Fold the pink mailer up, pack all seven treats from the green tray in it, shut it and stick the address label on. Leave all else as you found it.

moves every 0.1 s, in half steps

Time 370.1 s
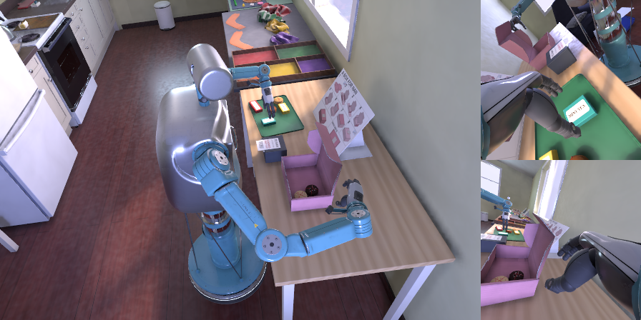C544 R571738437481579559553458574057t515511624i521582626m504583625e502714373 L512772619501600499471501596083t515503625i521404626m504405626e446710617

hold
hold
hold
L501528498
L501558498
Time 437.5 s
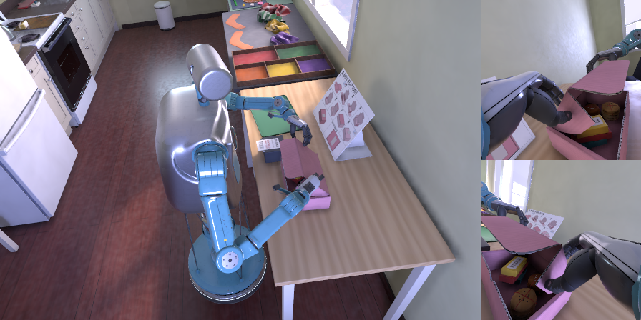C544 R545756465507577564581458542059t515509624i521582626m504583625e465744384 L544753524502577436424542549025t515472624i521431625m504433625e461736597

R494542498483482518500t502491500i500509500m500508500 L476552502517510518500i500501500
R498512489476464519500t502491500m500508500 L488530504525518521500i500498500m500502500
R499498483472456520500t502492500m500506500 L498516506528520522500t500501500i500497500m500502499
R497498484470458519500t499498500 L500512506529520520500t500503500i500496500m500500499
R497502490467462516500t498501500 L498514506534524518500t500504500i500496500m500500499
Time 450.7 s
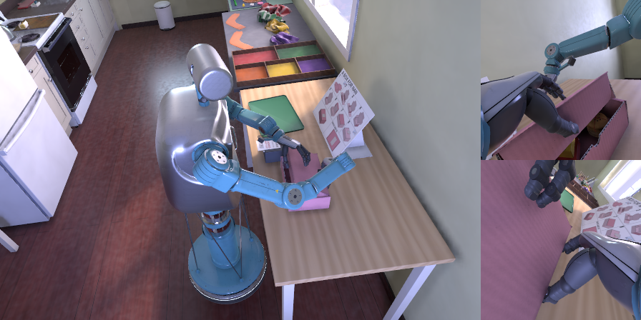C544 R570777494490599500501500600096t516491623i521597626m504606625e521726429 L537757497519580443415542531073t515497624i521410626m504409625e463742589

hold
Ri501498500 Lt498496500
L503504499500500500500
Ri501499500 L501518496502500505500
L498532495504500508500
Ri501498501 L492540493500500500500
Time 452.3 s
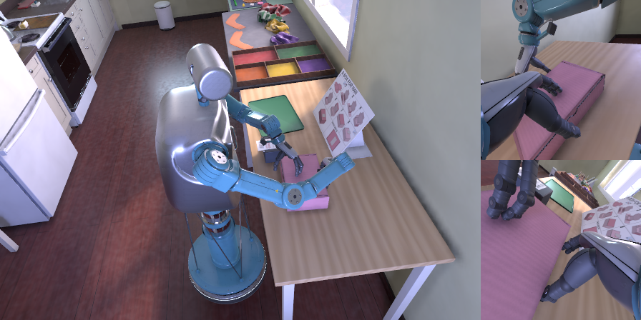C544 R569777495490599500501500600096t517491623i521605624m504606625e520726429 L525766496482594470406493534084t515502624i521404626m504403625e476742579

Rt498498500 L484514497502500507500m500505501
Rt499497500 L490508499501500504500
Rt499498500
hold
Lm500501500
hold
Lm499500500
hold
Lm499499500
hold
Lm500499499
hold
Lm500498500
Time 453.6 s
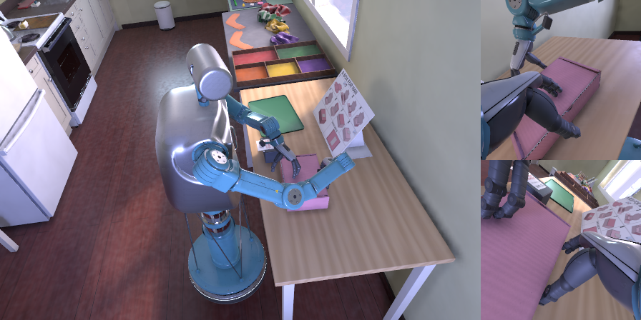C544 R569777495490599500501500600096t515488623i521606624m504606625e520726429 L523767496479593471406490534083t515503624i521404626m504405625e476743579

hold
hold
hold
hold
Lm499498500
hold
hold
Lm500498500
hold
Lm500497500
hold
hold
hold
hold
Lm500499500
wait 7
Lm500500501
hold
hold
hold
hold
hold
Lm500500499
hold
hold
hold
hold
hold
hold
Lm500501501
hold
hold
hold
R500498500
R500488500e497492501 L501494498e496494494
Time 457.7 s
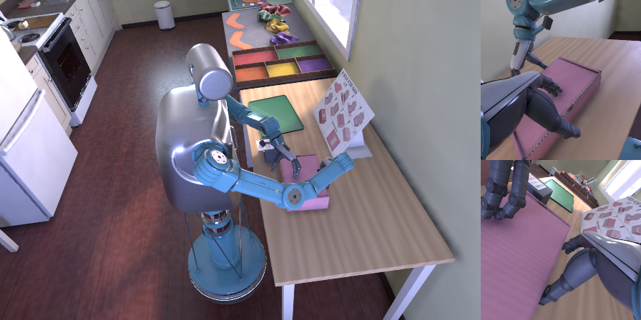C544 R569777495490599500501500600096t515488623i521606624m504606625e520726429 L523767496479593471406490534084t515503624i521404626m504404625e476743579

R501474498e494478506 L499478497e491484490
R500460500e490464511 L500462500e487470489
R498450499e490458511 L499450502501500498500e489464488
R499448502e492456512 L500448500e491462489
R500456500e492456510 L501454498e492462491
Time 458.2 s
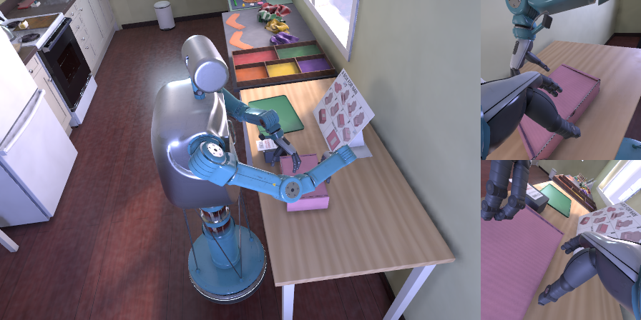C544 R569766494490599500501500600096t515488623i521606624m504606625e519717431 L523757496480594471406490534083t515503624i521404626m504404626e473735576

R500460500e492456510 L500460500e492462493
R500462500e492456510 L500462500e491462495
R500460500e494456511 L500460500e492462493
R500460500e495456509 L500460500e494462494
R500462500e495456509 L500462500e494462494
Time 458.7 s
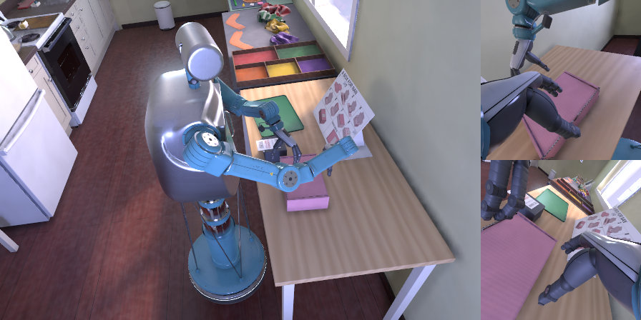C544 R569755494490599500501500600096t515488623i521606624m504606625e517705434 L523746496480594471406490534083t515503624i521404626m504404626e472725574

R500464500e494456511 L500464500e492464493
R500468500e494456513 L500466500e490464492
R500478500e493460515 L500476500499500502500e486468491
Re494478513 Le490484492
hold
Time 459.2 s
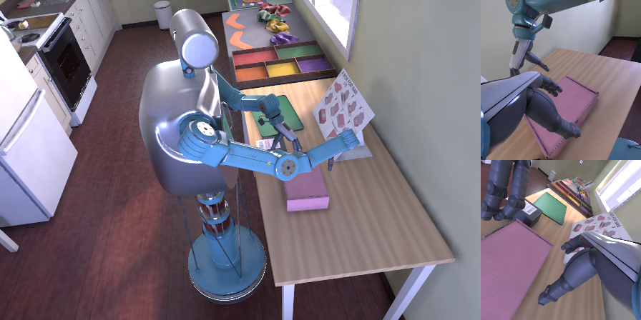C544 R569748494490599500501500600096t515488623i521606624m504606625e515694437 L523739495479593471406489534083t515503624i521404626m504404626e469717572

hold
hold
hold
hold
hold
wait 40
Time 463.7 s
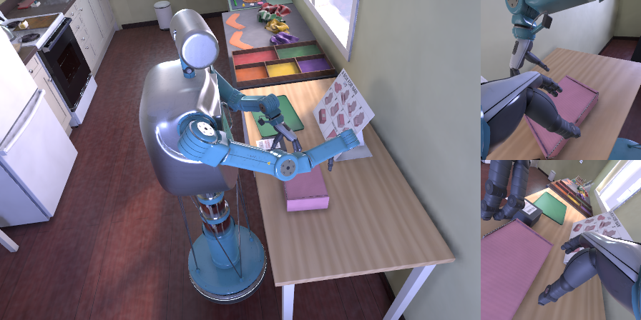C544 R569748494490599500501500600096t515488623i521606624m504606625e515695437 L523739495479593471406489534083t515503624i521404626m504404626e469717572

hold
hold
R483500463491504497500t500505501i500496501m500498500 L496512524500500477500t500499500
R466500425483508494500t500512501i500490501m500493500 L492524548498500455500t500494500i500506500m500506500
R458502407479510493500t500517501i500485501m500487500 L486528561500500445500t500488500i500511500m500511500
R461502404477510492500t500514500i500487500m500487500 L487530563500502443500t500489500i500511500m500511500
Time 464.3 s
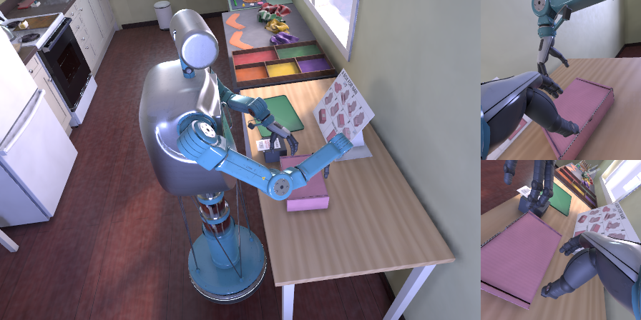C544 R563748479494599488507512599079t515501624i521593625m504597625e509704424 L522743505509595470408519534068t515495625i521411626m504412626e454717582

R464504401477510492500t500513500i500489500m500488500 L489532564498502442500t500489500i500511500m500512500
R466504406479510495500t500513500i500488500m500488500 L485534563498500444500t500490500i500511500m500512500
R477502437486506497500t500513500i500488500m500488500 L461530559498498455500t500490500i500511500m500512500
Rt500512500i500488500m500488500 L437526555496496467500t500491500i500511500m500506500
R499502497t500510500i500488500m500488500 L427524553494492473500t500492500i500506500m500506500
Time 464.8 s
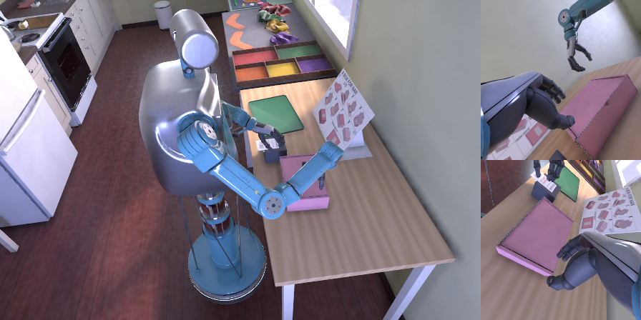C544 R557749462497597477514524596043t515519624i521576625m504579625e502708409 L514750521547582468423556532039t515481625i521428626m504427626e421712589

Rt500509500i500490500m500488500 L425524553494492473500t500497500i500504500
Rt500501500i500495500m500495500 L426524551496492473500t500497500
Rt500502500i500497500m500495500 L426524549496490475500t501497499i500503499m500502499
Rt500499500m500499500 L428522550494490475500t500498500i500501500m500500499
Rt500506499i500495499m500498499 L426520551494490473500
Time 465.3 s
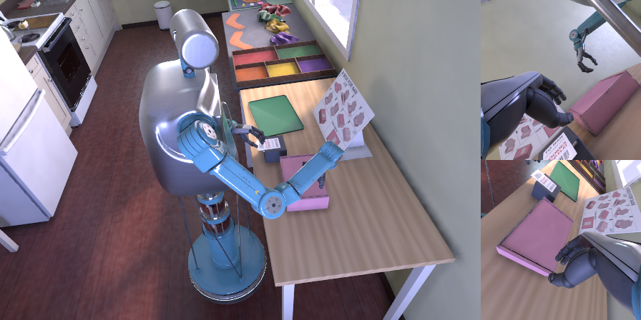C544 R557749462497597476513524596030t515524624i521568625m504569625e502708409 L495755534567567468438574524030t515476624i521431625m504430625e390705570

Rt500503500i500499500m500498500 L423522552494490473500i500499500
Rt500506499i500496499m500498500 L423526552496492475500
Rt500499501i500502501m500500501 L425526553494492475500
Ri500502500m500499500 L434526551494490475500
L469536536497492484500
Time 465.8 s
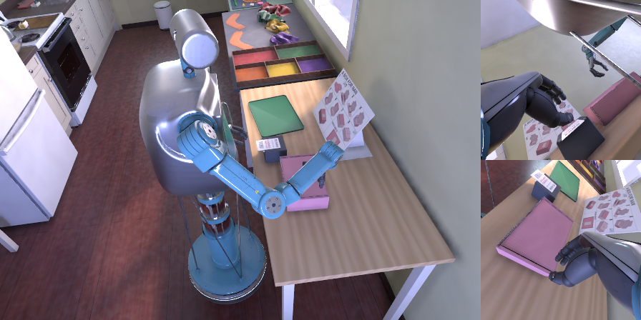C544 R557749462497597476513524596026t515526625i521567625m504568625e502708409 L476761548583548470455588517031t515476625i521430625m504430625e385704559

L507548515
L530554506
L530552504
L518534502
L506512500500500500500
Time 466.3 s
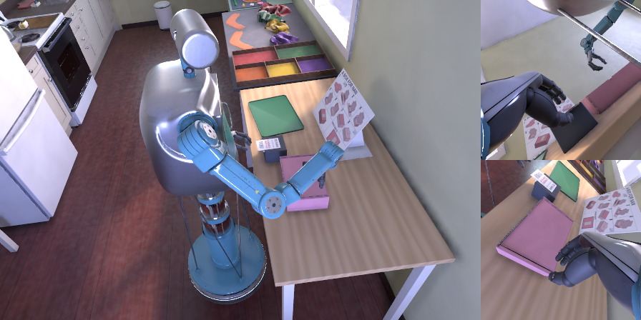C544 R557749462497597476513524596027t515526625i521567625m504567625e502708409 L482772549583547471456588516031t515476625i521430625m504430625e395713559

hold
hold
L528506503
L554512503499498502500
L555508506
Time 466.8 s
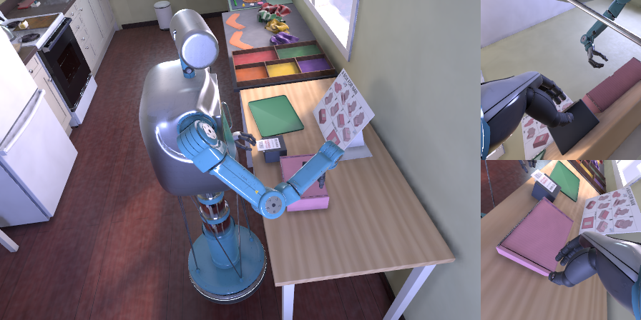C544 R557749462497597476513524596027t515526625i521567625m504567625e502708409 L489773549584547471456588515031t515476625i521430625m504430625e399715559

L542500506
L536498506
L535500503
L523500501
L508500501
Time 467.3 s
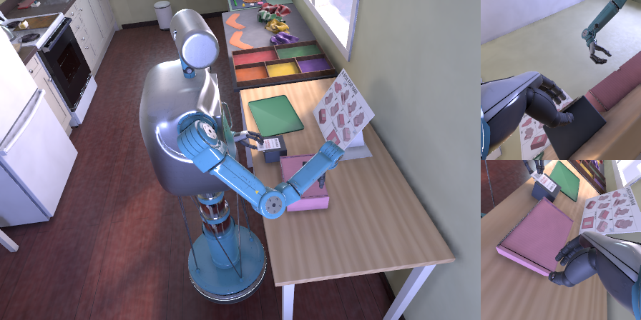C544 R557749462497597476513524596027t515526625i521567625m504567625e502708409 L497773550583547471456588515031t515476625i521430625m504430625e404718561

hold
Lt500496500i500502500m500502500
Lt500494500i500504500m500504500
Li500504500
Lt500495500i500504500m500504500
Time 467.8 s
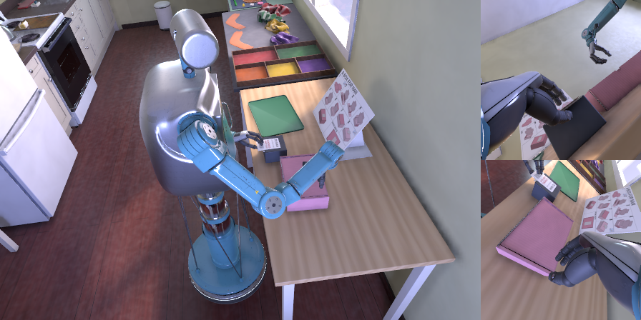C544 R557749462497597476513524596027t515526625i521567625m504567625e502708409 L497773550583547471456588515022t515471625i521434625m504433625e404718561

Lt500495500i500504500m500504500
Li500504500m500504500
Lt500495500i500504500m500504500
Lt500495500i500505500m500504500
Lt500495500i500505500m500504500
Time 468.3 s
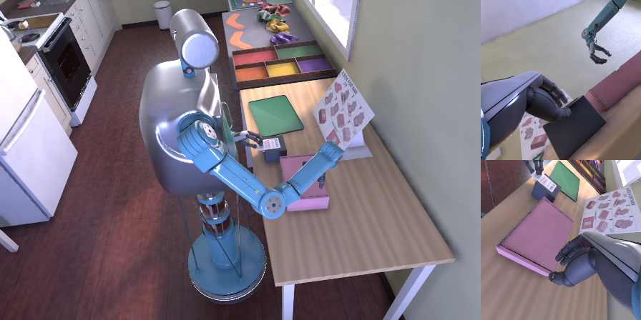C544 R557749462497597476513524596027t515526625i521567625m504567625e502708409 L497773550583547471456588515010t515464625i521440625m504439625e404718561

Lt500495500i500505500m500504500
Lt500495500i500505500m500504500
Lt500495500i500505500m500504500
Li500505500m500504500
Li500500499m500504500
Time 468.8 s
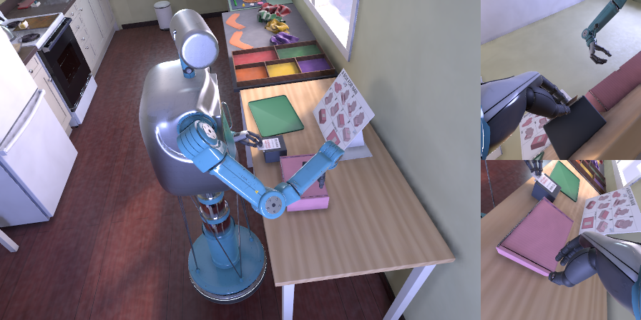C544 R557749462497597476513524596027t515526625i521567625m504567625e502708409 L497773551584547471456588515000t515460625i521445626m504445625e404718561

Lt500497499i500503499m499500500
Lt501491497i499506498m500501499
Lt501486495i499511497m500503498
L498500499t501484493i499513495m501505497
L488496498
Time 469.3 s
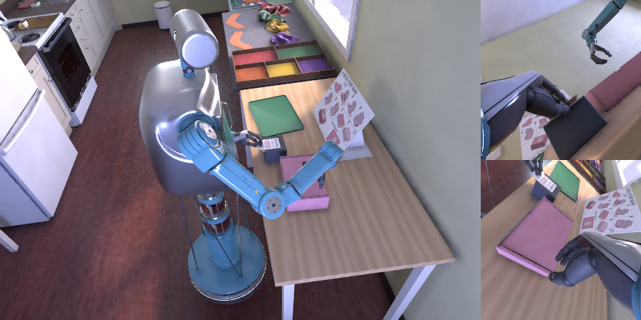C544 R557749462497597476513524596027t515526625i521567625m504567625e502708409 L497772550584547471456588515000t515457624i521445626m504445625e404718561

L476492496500500500500
L465488497
L465484499t501487495
L461472497
L454460493
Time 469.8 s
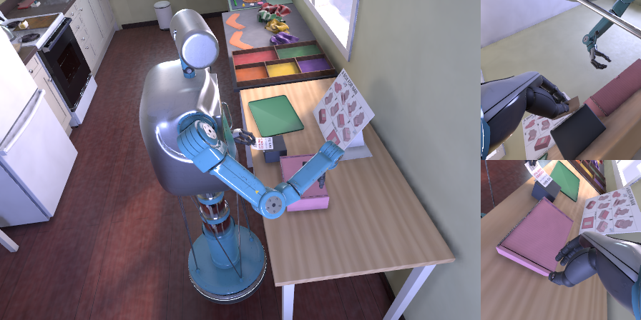C544 R557749462497597476513524596027t515526625i521567625m504567625e502708409 L487767550583547471456588515000t515456624i521446625m505445625e396713560

L449454493
L451452496
L465444499
L481434500
L487430500
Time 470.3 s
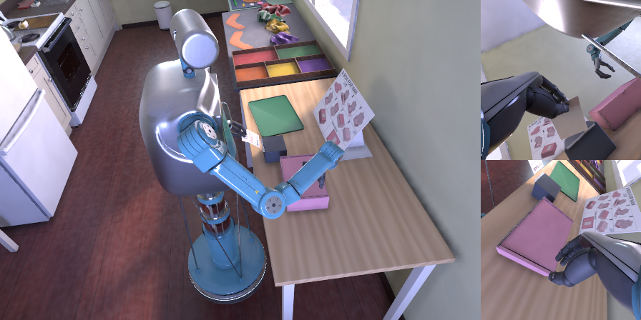C544 R557749462497597476513524596027t515526625i521567625m504567625e502708409 L478752549583547471455588515000t515456624i521447625m505445625e383701560

L496436494
L535460465501502498500
L580486439501504498500
L602500423498506499500
L602504417498506499500
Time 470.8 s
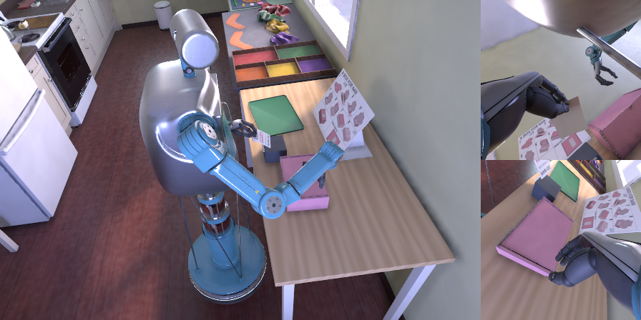C544 R557749462497597476513524596027t515526625i521567625m504567625e502708409 L494745535583546468456589516000t515456624i521447625m505445625e385703559

L597504415500506500500e563566471
L595504412502506501500e568562468
L600508410500506500500
L602510410500506500500
L600508411499506502500
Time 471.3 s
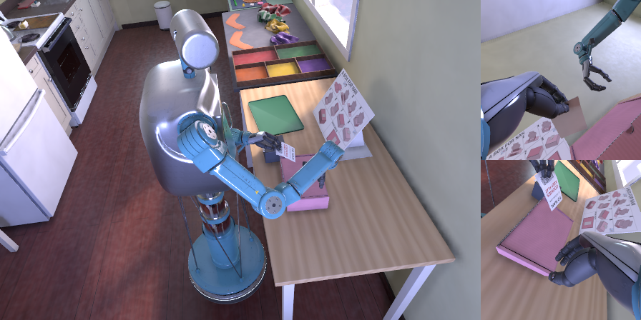C544 R557749462497597476513524596027t515526625i521567625m504567625e502708409 L520747511581546465458589518000t515456624i521447625m505445625e405720551

L597504415501506503500
L596502416502506501500
L592500423500506500500
L557500452
L519500481
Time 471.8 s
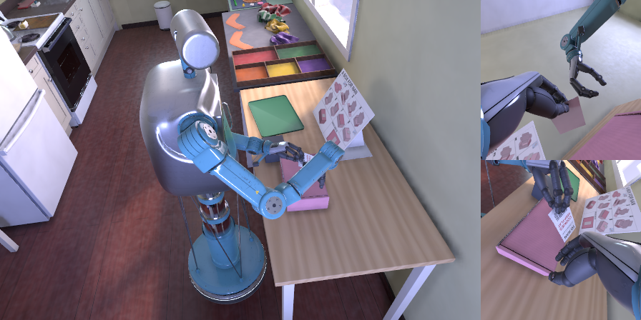C544 R557749462497597476513524596027t515526625i521567625m504567625e502708409 L540747494580546462458589520000t515456624i521447625m505445625e427728541

hold
L500500500
hold
Le505502516
Le511502531
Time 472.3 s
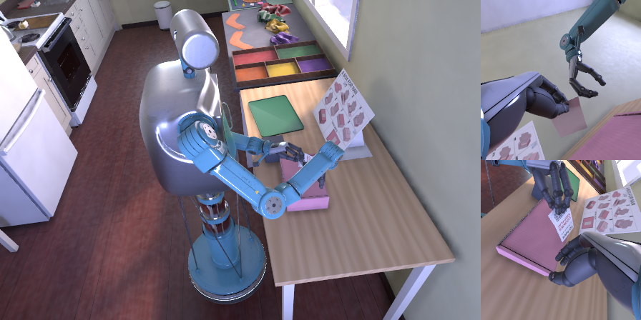C544 R557749462497597476513524596027t515526625i521567625m504567625e502708409 L540747494580547461458589520000t515456624i521447625m505445625e428728542

Le512502534
Le512500532
Le512500532
Le513500530
Lt502488495m500506497e513500530
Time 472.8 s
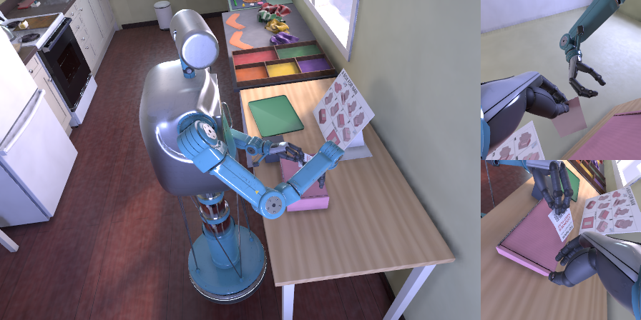C544 R557749462497597476513524596027t515526625i521567625m504567625e502708409 L540747494580547462458588520000t515456624i521447625m505445625e431728551

Le516498529
Le518498529
Le519498532
Le521496532
L499510497e519496524
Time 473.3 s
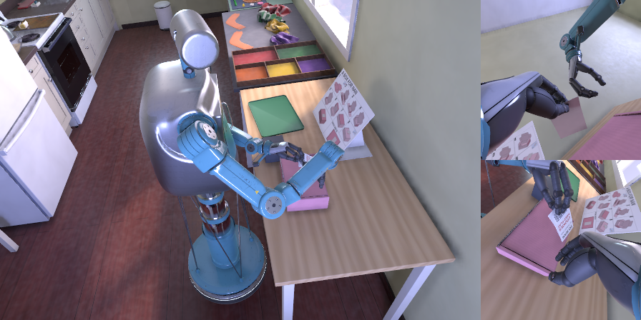C544 R557749462497597476513524596027t515526625i521567625m504567625e502708409 L540747494580546462458589520000t515457624i521447625m505445624e436727559

L491538490500494500500e510500495
R499504510 L482560485500492500500
R490520541 L478556490500494500500
R484534573 L478544501
R478538590 L482538504
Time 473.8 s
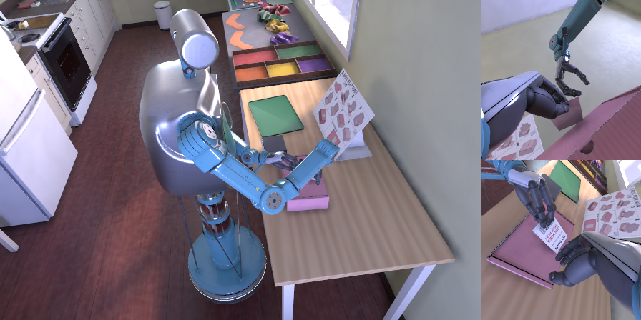C544 R555754473496597476513524596027t515526625i521567625m504567625e502709414 L535760492581546465457589518000t515457624i521447625m505446624e438728557

R476540589 L484536505
R474550582 L489530502
R474552569 L492522504
R483540538 L497512503
R494526511
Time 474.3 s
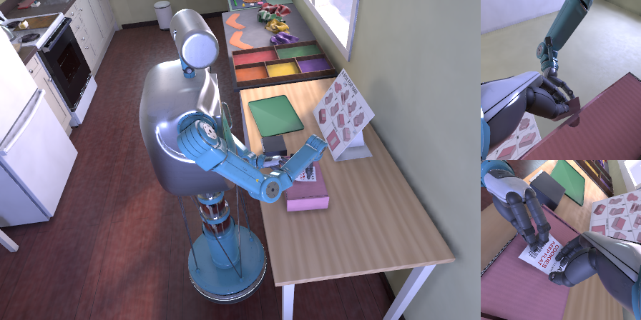C544 R549765490496597476513524596027t515526625i521567625m504567625e500712428 L533766493581546465457589518000t515457624i521447625m505446624e439728556

R498522499
R500520500
R499520502
R500522500t500501500
Ri501504502m500501501 Lt502486495i499511495m500502499
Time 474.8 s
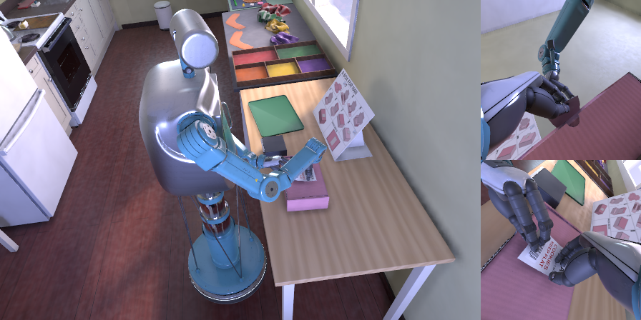C544 R549768491497597477513523596023t515526625i521562623m504565624e500713429 L533766493581546465457589518000t516458624i521447625m505448623e439728556

Ri501507503
Ri501509503m500504502 Lm499500500
Ri501510503m500505502
Ri501511503 L501498498t501491497i499508497m500501500
Ri501512503m500506502 L503492497t500498499i500502499m501500500
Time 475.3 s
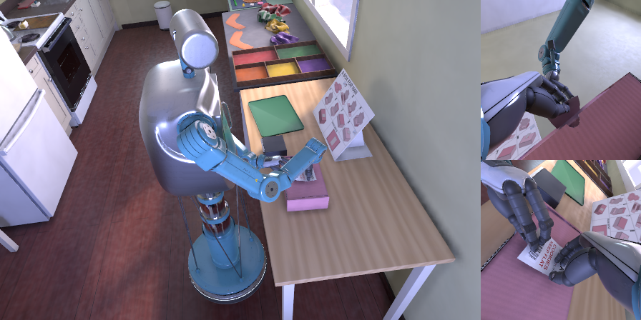C544 R550768491497597478514523596022t515526625i521562624m504565625e500713429 L533766493581546465457589518000t516458624i521446625m504448623e439728556

Ri501513503 L504488495t500501500i500499500
Ri500514503m499506502 L502492494t500501500m500498500
Ri500515503 L499496496t500502500i500498500m500497500
Ri500515502 L496498499t501502500i500497500m500497500
Ri501516502m499505502 L492498499t501507500i500493500m500492501
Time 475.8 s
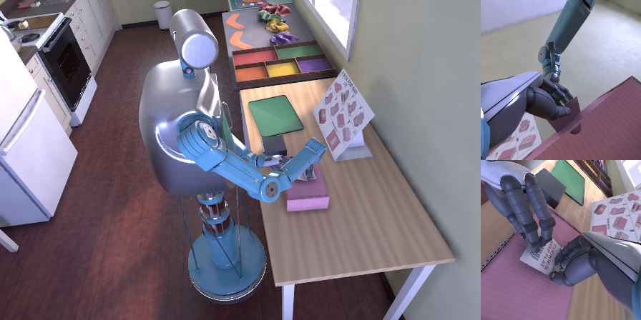C544 R550768490497597478513522597024t515527625i521564625m504567625e500713429 L533764492581546465457589518004t515464625i522443625m505445623e438728556

Ri501516502 L484500503t501510499i500492500m500490501
Ri501516502m500505502 L478500503t501509498i500493500m500492502
Ri501516502m500506502 L474500502t502506498
Rm500505502 L472500501m500498501
L470500502t504500499
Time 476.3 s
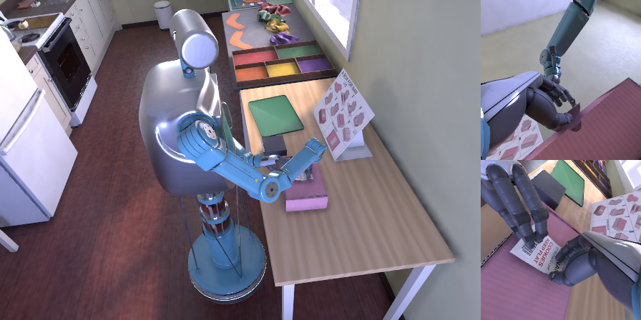C544 R549768491497598478513522597028t515527625i522570625m504569626e500713429 L528764493582546465458589519025t513476624i522435625m505436625e435727557

Ri500512502 L473500504t505498499
R501520490494502500500i499510502 Lt505497499
R501522490m500502502 Lt505495500
Ri499509501m500502501 Lt505495500
Lt505495500
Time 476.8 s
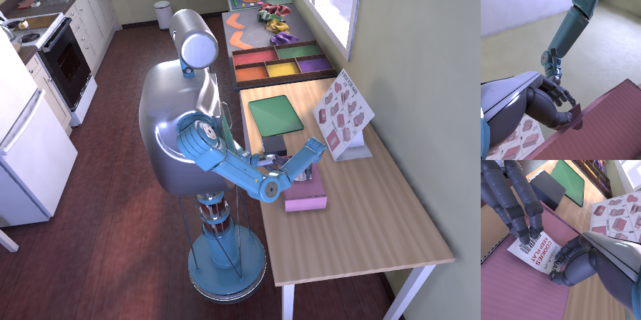C544 R549768491497598478513522597028t515527625i522570626m504569626e499713429 L526764494582546465458589519023t514474624i522435625m505435625e433727558

Ri498509502m500501501 Lt505495500
R501520490i498508502m500501501
R498516495 L501500498t505496500
R490516499494500500500i498508501m500501500 L504500499
R480516497i499508501
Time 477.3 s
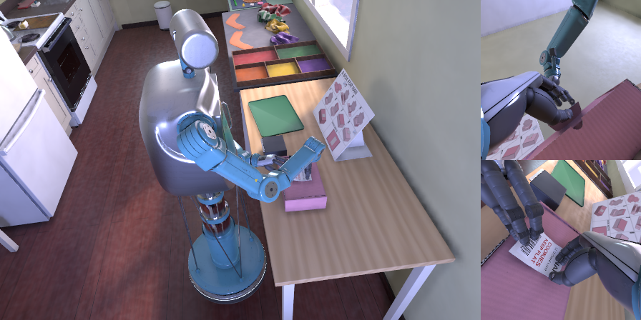C544 R548768492498597478513523596027t515527625i519568626m504569626e499713429 L526764494581546465457589519019t518469624i522435625m505435625e432727558

R470516496i500508501 Lt500501500
R462516493i500508501 Lt497502500
R458516492m500499500 Lt496502500
R460514493i501507501
R464514494m500498499
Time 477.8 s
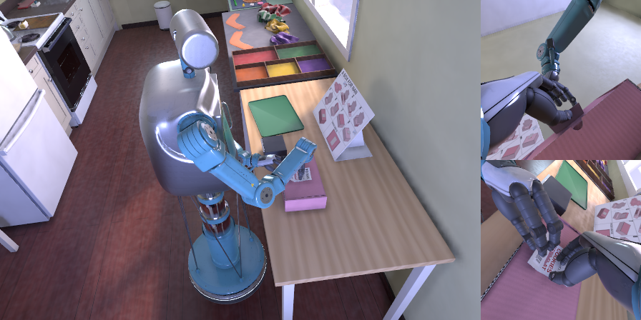C544 R540768492498597477514523596028t515527625i519570626m504568626e494716426 L526764494581547465457589518020t515471624i522435625m505435625e432727558

R477512494i503505501
hold
Ri503504501
Ri503503500
L497498501
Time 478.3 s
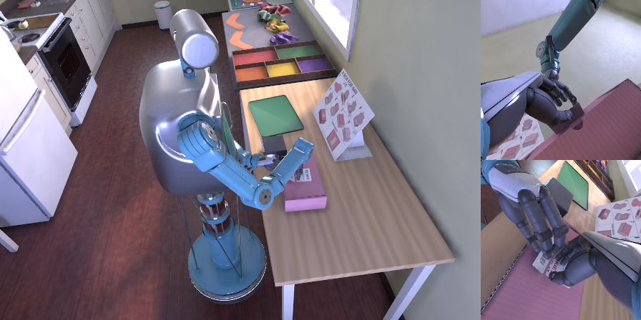C544 R539768492498597477514523596027t515527625i521570626m504567625e493717425 L526764494581547465457589518020t515471624i522435625m505435625e432727558

Ri502502500 L486496504
L475496506
Ri501502501 L470498507
Ri501502501 L471492511500498500500t500505500i499496500m499495500
Ri501501501 L475478530t500506500i499495500
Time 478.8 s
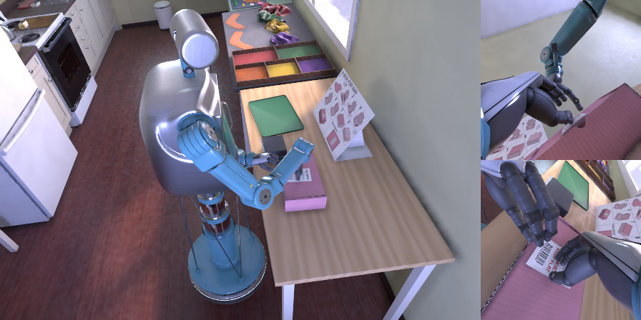C544 R539768492498597477514523596027t515527625i522569625m504567625e493717425 L519762496581547466457588518024t515473624i521434625m504433625e427726560

L479466548
Ri500501501 L483462557i500498500m500498500
L491464564503502503500t500503500i500497500m500497500
L508466581509512518500t500508500i500492500m500491500e492460590
L525468599514518528500t500510500i500490500m500490500e510446613
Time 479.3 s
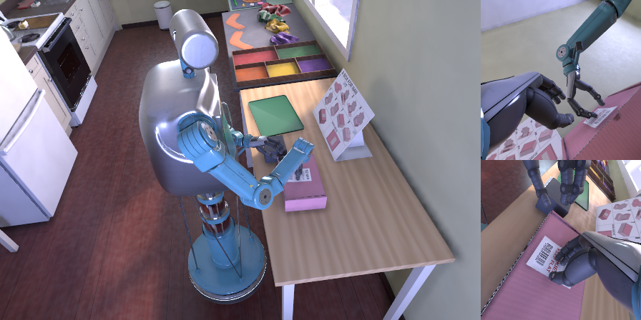C544 R538768492498597477514523596026t515527625i522568626m504567625e493717425 L518752515575555464451583525039t515480624i521426625m504425625e419719577

L528466609516522533500
Ri500501500 L522468596515520530500
L511480554509510518500
L505494516504502506500
hold
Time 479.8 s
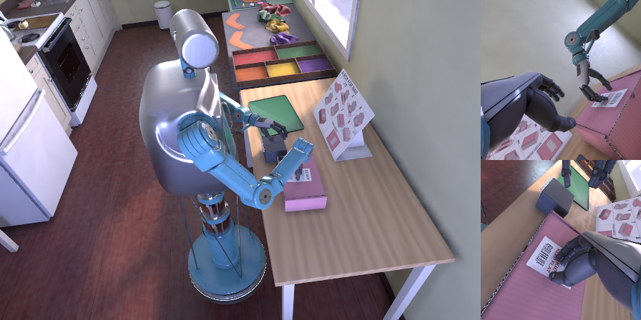C544 R538768492498597477513523596026t515527625i521568625m504567625e493717425 L521748531560571462440571538051t515486624i521420625m504420625e424706598

L500500500
R494510492
R480508489
R469508485
R462506487
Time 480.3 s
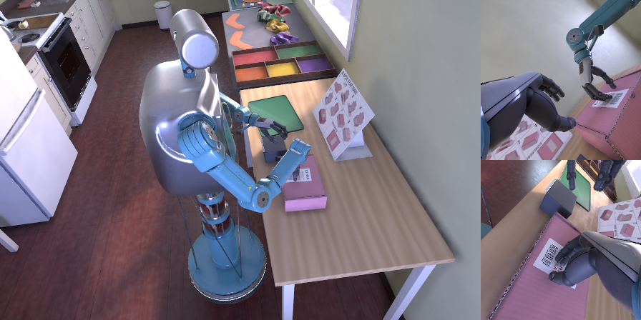C544 R534768490498597477514523596026t515527625i521567625m504567625e491718423 L521748531560571462441571538051t515486624i521420625m504420625e424706598

R461506491i500502501
R460506493
R467504493
R479504495i500503501
hold
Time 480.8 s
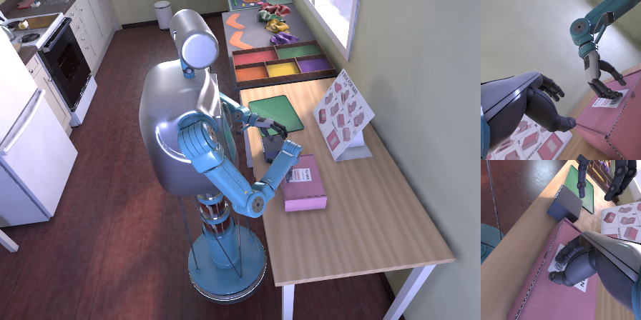C544 R527768489498597476514524596025t515527625i521566626m504567625e486721420 L521748531560571462441571538051t515486624i521420625m504420625e424706597

hold
R500504506513492500500i501503500
R502502513525486500500t500496500i501508500m500504500
R501500517532484498500i501509500
R500500519532486498500
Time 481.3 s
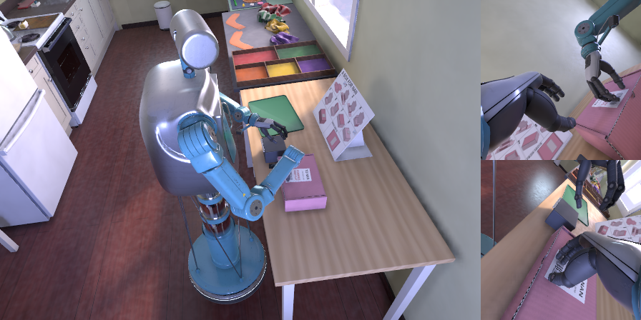C544 R527769493500600494504506600034t515523625i522574626m504570625e485721417 L521748531560571462441571538051t515486624i521420625m504420625e424706597

R500508513520492498500i499500500
R503514503i499497500
R519512500
R534512499i500497500
R545512498500500500500
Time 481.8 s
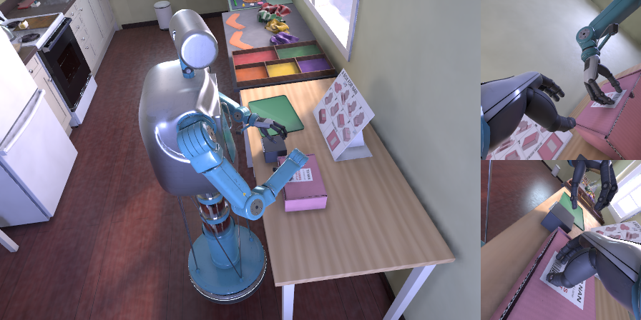C544 R531770495500600500502500600034t518522625i521571626m504571625e486721418 L521748531560571462441571538051t515486624i521420625m504420625e424706597

R547514499t496501499
R547512499t495501499
R547512499t494500500
R546512496t495500500
R544510496t495499500
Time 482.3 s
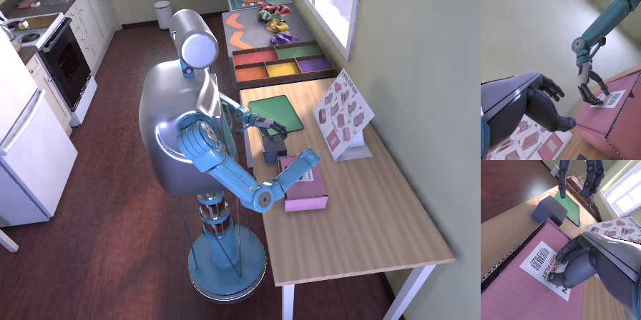C544 R542769496500600501502499600031t517524624i521569625m504570625e493717422 L521748531560571463441571538051t515486624i521420625m504420625e424706597

R544512496i500502500
R542512495m500502501
R529514495t495498501
Rt495497501
Rt495497501
Rm500502501
